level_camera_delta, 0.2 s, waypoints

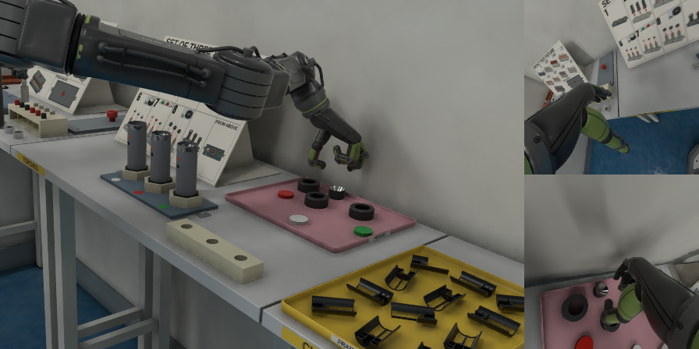R 176 362 1177, -1 100 0, 100 1 -2, 27, tips 16 18 107, 16 75 108, 6 44 74, -10 40 66, -21 39 60. L -549 240 1318, 1 100 0, -46 0 -89, 96, tips 15 12 123, 21 -106 124, 4 -106 125, -13 -107 122, -28 -104 102. Base. Camera 422, 2 31 95, 100 -7 0

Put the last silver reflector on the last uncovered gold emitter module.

R504521503500502499501t500500500i499500500m500500500r500500500l501500500 L500500500 B500500500
